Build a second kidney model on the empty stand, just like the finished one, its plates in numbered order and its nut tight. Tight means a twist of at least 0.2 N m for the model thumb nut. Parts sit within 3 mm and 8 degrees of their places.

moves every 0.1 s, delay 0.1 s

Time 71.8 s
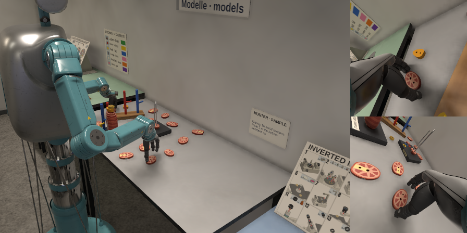C524 R471678545500600500529500596080t515499625i522594626m504594626e430617461 L399684692500600499488499401067t515495625i521412626m504413625e335632626

Lt500497500m500505500
Lt500497500i500504500m500505500
Lt500496500i501504500m500505500
Li501504500m500505500
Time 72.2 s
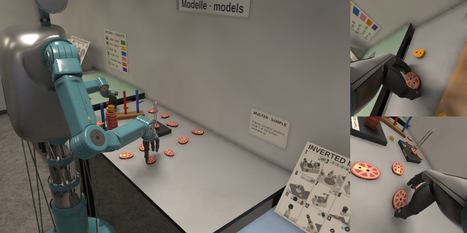C524 R471678545500600500529500596080t515499625i522594626m504594626e430617461 L399684692500600499488499401059t515492625i521416626m504419625e335632626

Lt500501500i500505500m499500500
Li500505500m500499500
Li500505500
Li500506500
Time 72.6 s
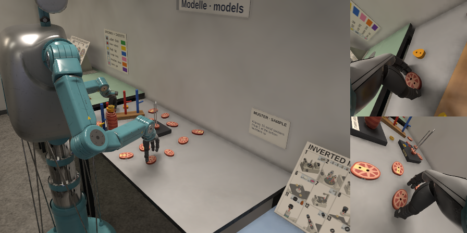C524 R471678545500600500529500596080t515499625i522594626m504594626e430617461 L399684692500600499488499401057t515493625i521422626m504420625e335632626

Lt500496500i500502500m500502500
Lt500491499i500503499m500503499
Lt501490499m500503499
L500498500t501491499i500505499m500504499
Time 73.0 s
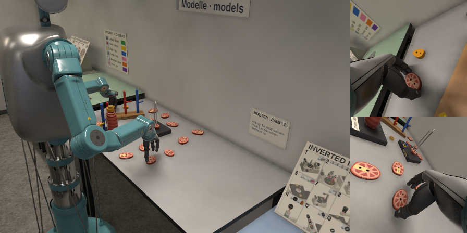C524 R471678545500600500529500596080t515499625i522594626m504594626e430617461 L399684692500600499488499401054t515491624i521423625m504421625e335632626

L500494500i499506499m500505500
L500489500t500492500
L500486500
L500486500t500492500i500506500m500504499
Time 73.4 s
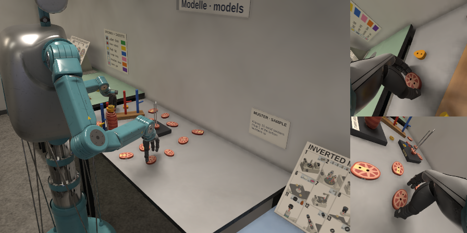C524 R471678545500600500529500596080t515499625i522594626m504594626e430617461 L399680692500600499488499401045t516486624i521427625m504424625e335631627

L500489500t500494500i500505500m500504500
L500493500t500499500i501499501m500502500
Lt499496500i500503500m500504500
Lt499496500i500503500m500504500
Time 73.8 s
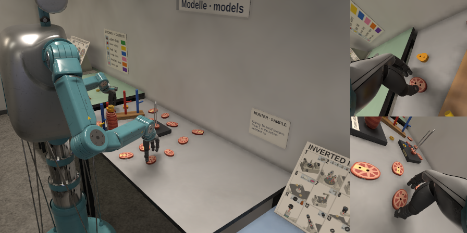C524 R471678545500600500529500596080t515499625i522594626m504594626e430617461 L399676692500600499488499401037t516481624i521431625m504428625e335631627

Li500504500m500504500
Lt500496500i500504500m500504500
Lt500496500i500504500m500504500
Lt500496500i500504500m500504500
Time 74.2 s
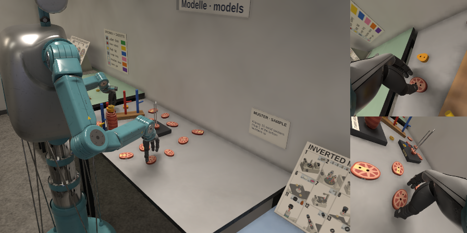C524 R471678545500600500529500596080t515499625i522594626m504594626e430617461 L399676692500600499488499401027t515476624i521436625m504433625e335631627

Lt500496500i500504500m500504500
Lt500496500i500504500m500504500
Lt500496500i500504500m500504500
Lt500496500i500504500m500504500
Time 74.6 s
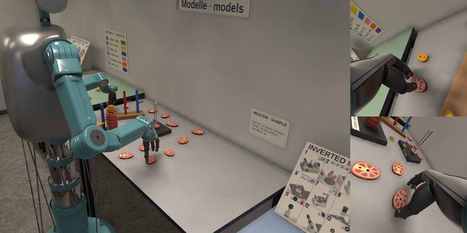C524 R471678545500600500529500596080t515499625i522594626m504594626e430617461 L399676692500600499488499401017t515471624i521441625m504438625e335631627

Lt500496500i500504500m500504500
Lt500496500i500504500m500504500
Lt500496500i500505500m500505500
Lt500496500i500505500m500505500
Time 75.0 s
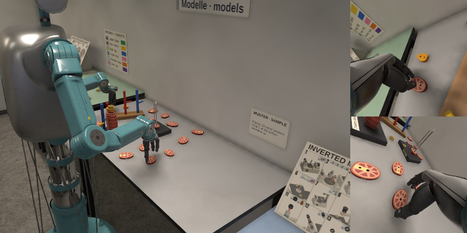C524 R471678545500600500529500596080t515499625i522594626m504594626e430617461 L399676692500600499488499401007t515467624i521445625m504443625e335631627

Lt500496500m500505500
Lt500501500i500496500m500496500
L500500500500502500500t500507500i500484501m500489500
L500500500501505500500t500513500i500482500m500486500
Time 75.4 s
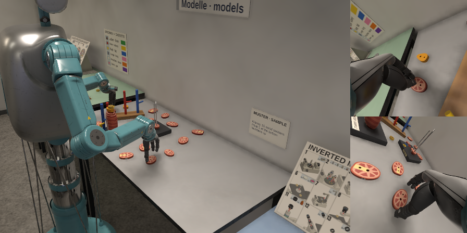C524 R471678545500600500529500596080t515499625i522594626m504594626e430617461 L399676691500600499487499401003t515464624i521447625m504445625e334631627

L500500500501509500500t500517500i500481500m500485500
L500500499500513500500t500518500i500483499m500483500
L499501499500515500500t500514500i500487500m500485500
L500501499500517500500
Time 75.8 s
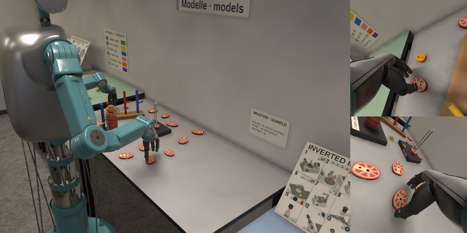C524 R471678545500600500529500596080t515499625i522594626m504594626e430617461 L399676691500600500473500404045t515483624i521423625m504424625e329630629

L500501499500518500500
L499501499500518499500t500501500e480489515
L499501499500518499500e480488516
L499501499500518499500e483487516
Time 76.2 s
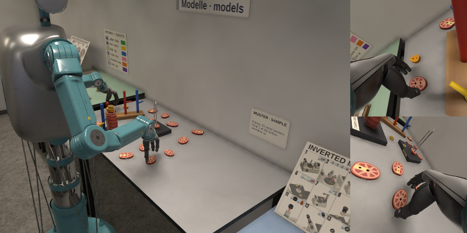C524 R471678545500600500529500596080t515499625i522594626m504594626e430617461 L399677691500600500449500414056t515489624i521418626m504418625e321626635

L499501498500518500500e485487516
L499501499500518500500e486486517
L500501499500517499500e488485518
L500501499500515499500
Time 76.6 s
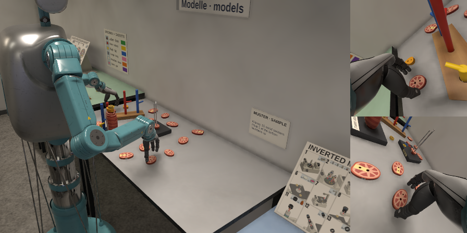C524 R471678545500600500529500596080t515499625i522594626m504594626e430617461 L399677690501600501428501431056t515489624i521418626m504418625e316620643

L499503500500513500500
L499505500500512500500
L500508500500507500500
L500510500500503500500
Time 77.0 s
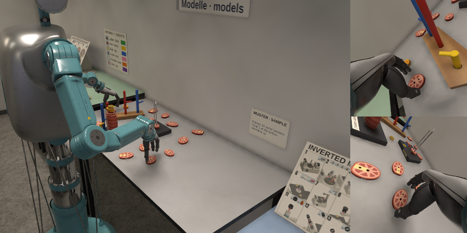C524 R471678545500600500529500596080t515499625i522594626m504594626e430617461 L399679690501600501416501446056t515489624i521418626m504418625e314616647

L500510499
L500509499
L500507500
L500504500
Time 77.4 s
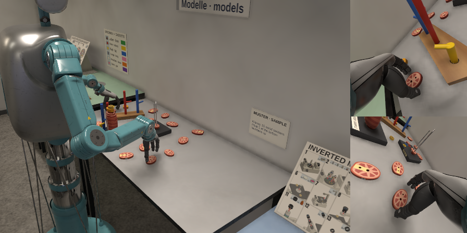C524 R471678545500600500529500596080t515499625i522594626m504594626e430617461 L399683690501600501415501447056t515489624i521418626m504418625e315616647

L500502500
L500502500
hold
hold
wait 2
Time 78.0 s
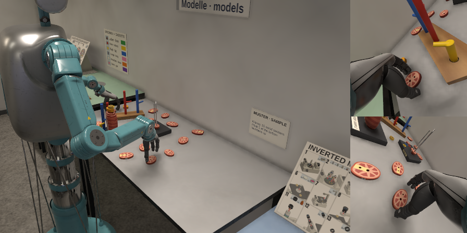C524 R471678545500600500529500596080t515499625i522594626m504594626e430617461 L399684690501600501415501447056t515489624i521418626m504418625e315617647

hold
Lt500494500i500505500m500505500
hold
Li500505500m500505500
Lt500495500i500506500m500505500
Li500506500m500505500
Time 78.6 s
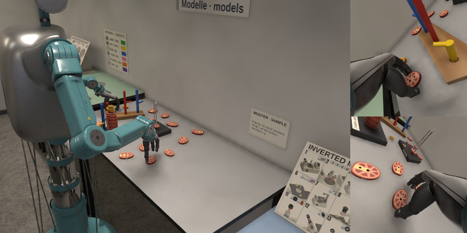C524 R471678545500600500529500596080t515499625i522594626m504594626e430617461 L399684690501600501415501447046t515486624i521425626m504424625e315617647

Lt500495500i500506500m500505500
Lt500495500i500506500m500505500
Lt500495500i500506500m500505500
Lt500499500i500501500m500505500
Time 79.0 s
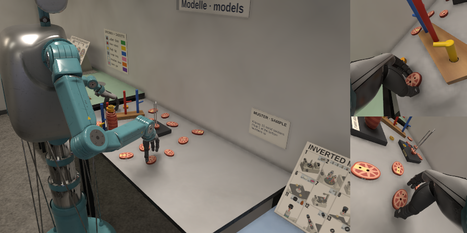C524 R471678545500600500529500596080t515499625i522594626m504594626e430617461 L399684690501600501415501447039t515485625i521431626m504430625e315617647

Lt500497500i500503499m499500500
Lt500493499i500505499m500500499
Lt501489498i500507498m500501499
hold
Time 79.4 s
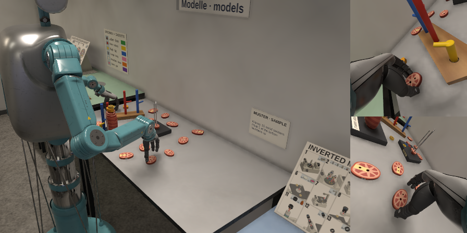C524 R471678545500600500529500596080t515499625i522594626m504594626e430617461 L399684690501600501415501447038t515484624i521432626m504430625e315617647

Lm500503500
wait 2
L500500500
hold
L500499500
L500498500
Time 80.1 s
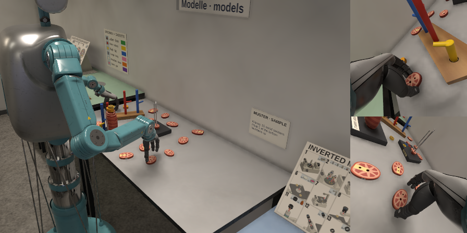C524 R471678545500600500529500596080t515499625i522594626m504594626e430617461 L399684690501600501415501447038t515484624i521432625m504431625e315617647

L500497500
L500498500500501500500
L499499500500504500500
L500499500500507500500
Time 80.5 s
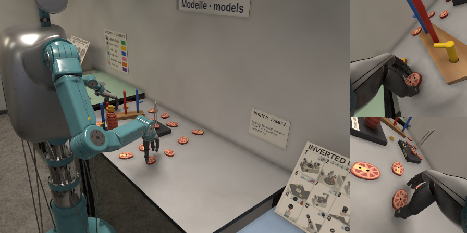C524 R471678545500600500529500596080t515499625i522594626m504594626e430617461 L399683690501600501415501447038t515484624i521432625m504431626e315616647

L500500500500510500500
L500500500500513500500
L500499501500515500500
L500499500500516500500
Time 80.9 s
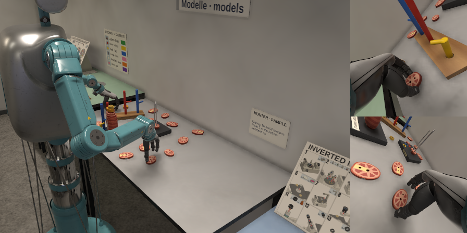C524 R471678545500600500529500596080t515499625i522594626m504594626e430617461 L399683690501600501407501462038t515484624i521432625m504431626e314610654

L500499500500516500500
L500500500499516500500
L500499501499515500500
L500499501500515499500
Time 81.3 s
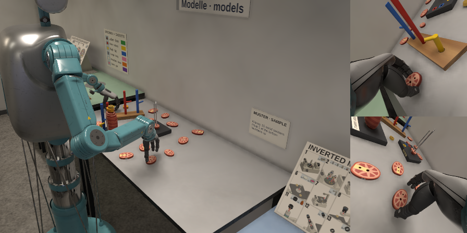C524 R471678545500600500529500596080t515499625i522594626m504594626e430617461 L399683690501600500401501485038t515484624i521432625m504431626e316605660

L500499500500516500500
L500500499500517500500
L501500500500516500500
L500500500500516500500
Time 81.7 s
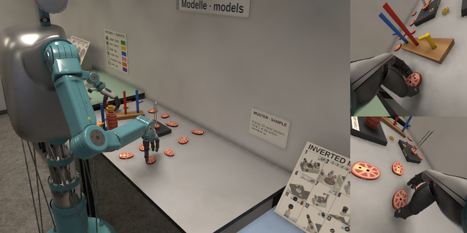C524 R471678545500600500529500596080t515499625i522594626m504594626e430617461 L399682690502600500400502508038t515484624i521432625m504431626e319605662

L500500500500516500500
L501499500500515500500
L500499500500513500500
L500500500500510500500
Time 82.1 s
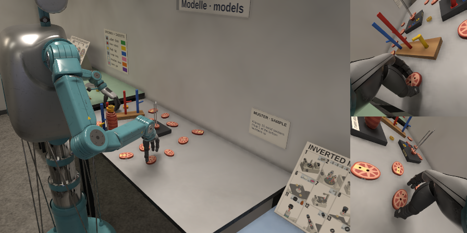C524 R471678545500600500529500596080t515499625i522594626m504594626e430617461 L399682690502600500405502530038t515484624i521432625m504431626e324606663

L500500500500507500500
Lt500490499m501503498
hold
hold
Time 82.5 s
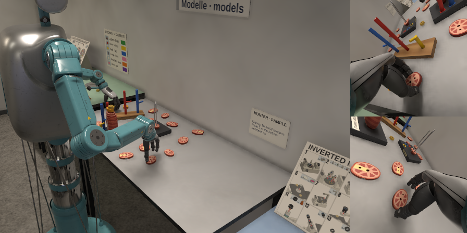C524 R471678545500600500529500596080t515499625i522594626m504594626e430617461 L399682690502600500408502538037t515484624i521432625m504431625e326606663

L500503500
L500505500500501500500
L500505499
L500503500
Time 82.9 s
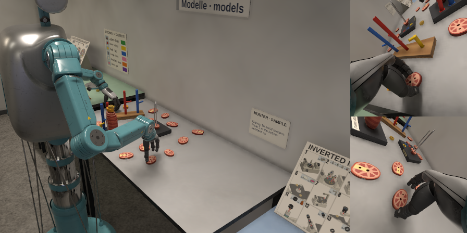C524 R471678545500600500529500596080t515499625i522594626m504594626e430617461 L399683690502600500408502539038t515484624i521432625m505431625e326607663

hold
Lt501493499i499505499m500502499
Lt500498500i500502500m500501500
Lt500501500i500499500m500499500
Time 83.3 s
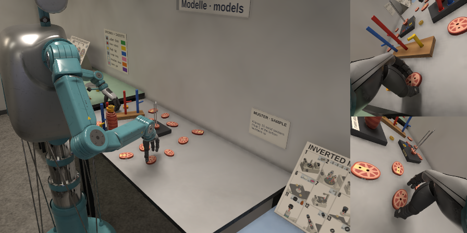C524 R471678545500600500529500596080t515499625i522594626m504594626e430617461 L399684690502600500408502539038t515484624i521431626m505431625e327607663

Lt500501500i500499500m500499500
Lt500502500i500498500m500498500
Lt500503500i500498500m500498500
Lt500506500i500493500m500493500
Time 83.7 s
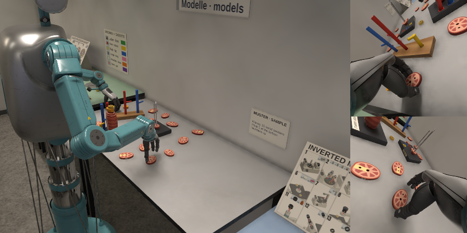C524 R471678545500600500529500596080t515499625i522594626m504594626e430617461 L399684690502600500408502539042t515485624i521429626m505428625e327607663

Lt500512500i500486500m500487500
Lt501513500
Lt501510500
Lt501506500
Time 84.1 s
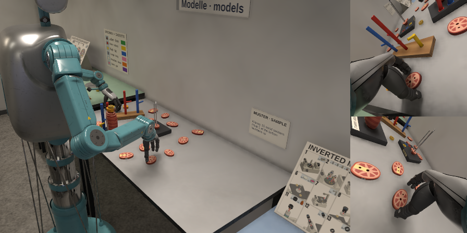C524 R471678545500600500529500596080t515499625i522594626m504594626e430617461 L399684690502600500408502539067t515498624i521416626m505416625e327607662

Lt500502500m500499501
Lt500499500
Lt500496500
Lt500497500
Lt500494500
Lt500497501
Lt500493501i500503500m500501500
L500499499t500492500i500504499m500502499
L500494499500499500500t500495500i500501500m500500499
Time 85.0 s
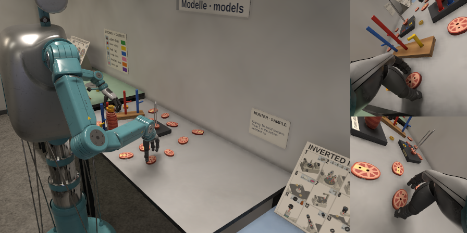C524 R471678545500600500529500596080t515499625i522594626m504594626e430617461 L399684690502600500408502539063t516494625i521417626m505416626e326607663

L500488500500497500500t500502500i500495500m499496500
L500490501500493500500t499507500i500491500m499493500
L500496500500489500500m500494500
L500499501500485500500
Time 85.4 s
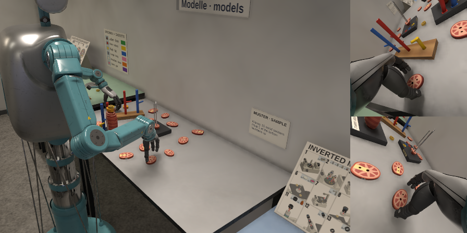C524 R471678545500600500529500596080t515499625i522594626m504594626e430617461 L399680690501600500405501532068t515495625i521411625m504411625e322605663

L500499501500483500500
L499500500500482500500
L499500500500482500500
L499500500500483500500
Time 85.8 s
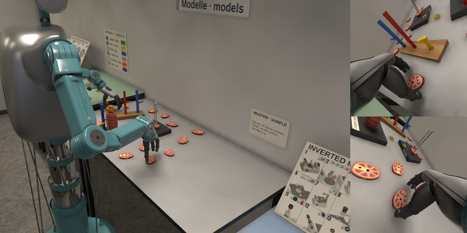C524 R471678545500600500529500596080t515499625i522594626m504594626e430617461 L399680690501600500401501511072t515497625i521409625m504409625e318603663

L500500500500483499500
L500500500500483499500
L500500500499482500500
L500500500499482500500
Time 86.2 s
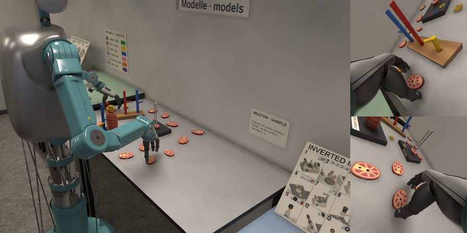C524 R471678545500600500529500596080t515499625i522594626m504594626e430617461 L399680690502600501402502482072t515497625i521409625m504409625e314603661

L500500500500482500500
L500500500500482500500
L500500500500482500500
L500500500500483500500
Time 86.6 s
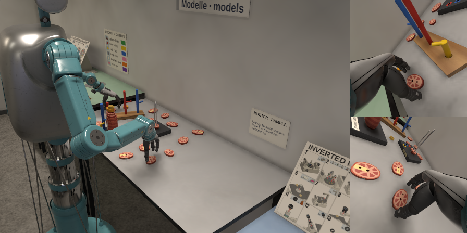C524 R471678545500600500529500596080t515499625i522594626m504594626e430617461 L399680690501600500408501460072t515497625i521409625m504409625e313608656

L500500500500483500500
L500500501501482500500
L499501500501482500500
L499500500500482500500
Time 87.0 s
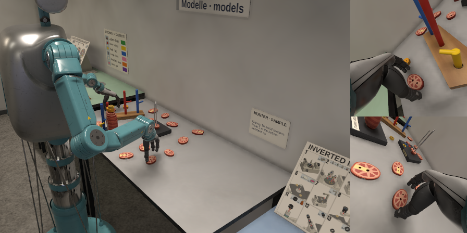C524 R471678545500600500529500596080t515499625i522594626m504594626e430617461 L398680691502600501424502435072t515497625i521409625m504409625e314618645

L500500500500483500500
L501500500500483500500e511513485
L500499500500483501500
L500499500500485501500
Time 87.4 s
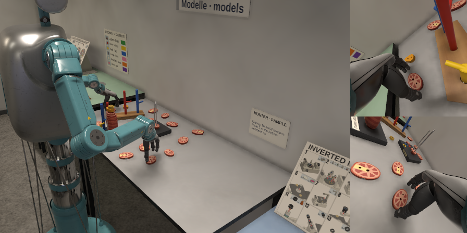C524 R471678545500600500529500596080t515499625i522594626m504594626e430617461 L398680691502600501443502418072t515497625i521409625m504409625e319624638

L500500500500488500500
L500500500501491500500
L500500500500494500500
L500500500500497500500
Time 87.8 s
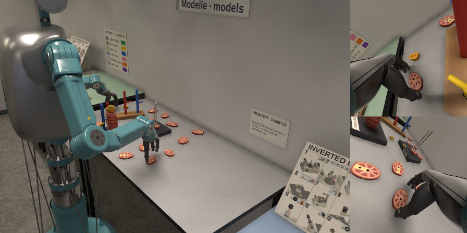C524 R471678545500600500529500596080t515499625i522594626m504594626e430617461 L398680691501600501457502410072t515497625i521409625m504409625e322626634

hold
hold
L502504501500501500500
L503508502500502500500
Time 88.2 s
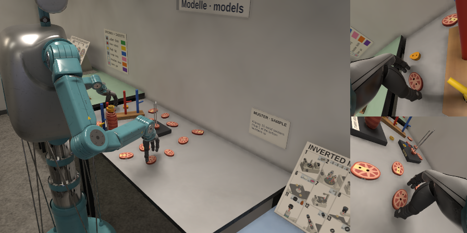C524 R471678545500600500529500596080t515499625i522594626m504594626e430617461 L398680691501600501459502409072t515497625i521409625m504409625e323627634

L502509502
L501507501500501500500
L500506500
L500504499
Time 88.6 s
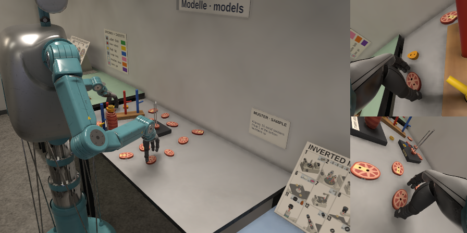C524 R471678545500600500529500596080t515499625i522594626m504594626e430617461 L399683691501600501457501410072t515497625i521409625m504409625e324627634

hold
L500502500
hold
hold
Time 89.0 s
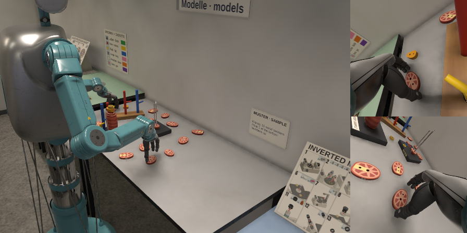C524 R471678545500600500529500596080t515499625i522594626m504594626e430617461 L399684691501600501457501410073t514497625i521409625m504409625e324627634

Lt501500499
hold
Lt501498500i500504500m500503500
Lt501493500i500506500m500505500
L499501499i500506500
Li500506500m500505500
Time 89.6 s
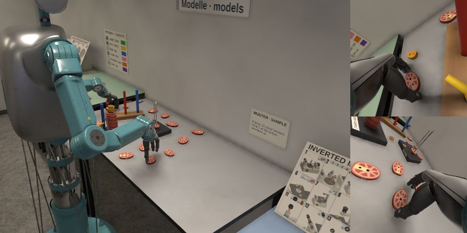C524 R471678545500600500529500596080t515499625i522594626m504594626e430617461 L399684691501600501457501410067t515495624i521414625m504413625e324627634

Lt500493500i500506500m500505500
Li500505500m500505500
Lt500493500i500505500m500505500
Lt500499500i499500500m500505500
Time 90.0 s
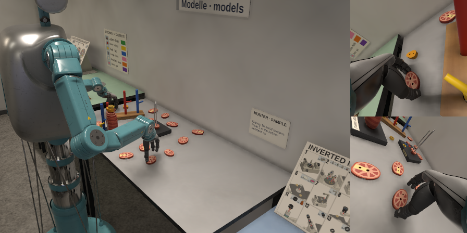C524 R471678545500600500529500596080t515499625i522594626m504594626e430617461 L399684691501600501457501410057t515491624i521420625m504418625e324627634

Lm500505500
Lt500495500i500502500m499500500
L500501500t500490500i500505500m500501500
L500500500t500489500i500506500
L500500501m500502500
Lm500503500
L500500501i500506499m500503499
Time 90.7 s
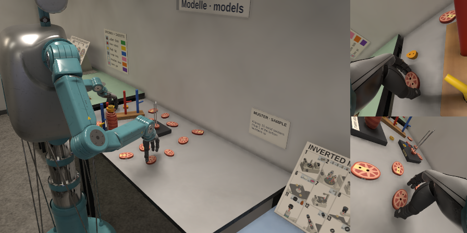C524 R471678545500600500529500596080t515499625i522594626m504594626e430617461 L399684691501600501457501410055t515490624i521420626m504419625e324627634

L500499501
L500498500
L500496500
L500495500
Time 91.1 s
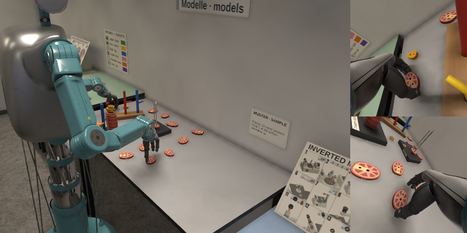C524 R471678545500600500529500596080t515499625i522594626m504594626e430617461 L399683691501600501457501410055t515490624i521421625m504420625e324627634

L500494500
L500496500
L500498500
hold
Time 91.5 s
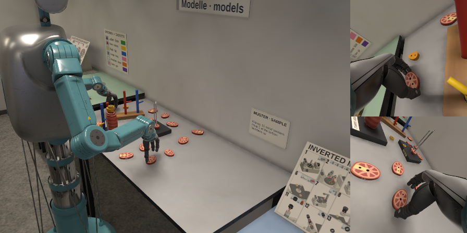C524 R471678545500600500529500596080t515499625i522594626m504594626e430617461 L399681691501600501457501410055t515490624i521421625m504420625e323627634

hold
L500493500500503500500
L500484500500506500500
L500475501500509500500
L500468501500511500500
